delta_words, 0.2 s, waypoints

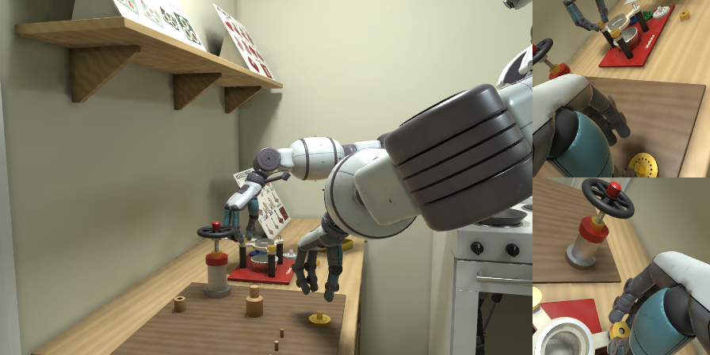R -75 342 1332, 2 100 1, -79 2 -62, 17, tips 21 38 153, 34 74 154, 8 76 154. L 118 371 962, -1 100 -1, 59 0 -81, 40, tips 21 -28 153, 34 -88 154, 9 -88 154. Base. Camera 457, 0 12 99, 100 1 0

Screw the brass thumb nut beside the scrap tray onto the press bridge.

R right 1 near 1 cw 17 tipleft 1 close 15t502512497i499494498m500495498 L right 0t500500500i500501500m500500500 B500500500
